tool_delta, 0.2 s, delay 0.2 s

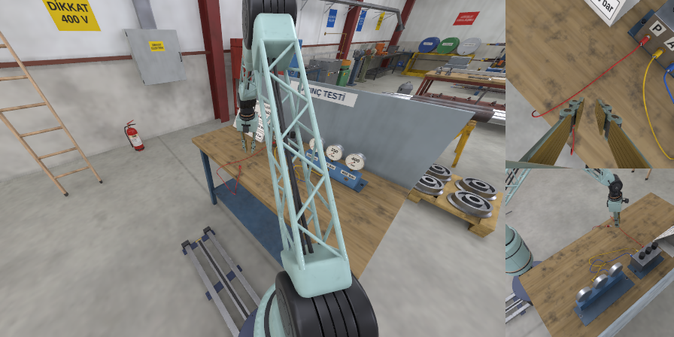R -24 605 967, 3 99 14, 98 0 -19, 30. Base. Camera 716, 0 62 78, 100 0 0

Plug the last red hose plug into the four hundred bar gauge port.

R433453505503498477500
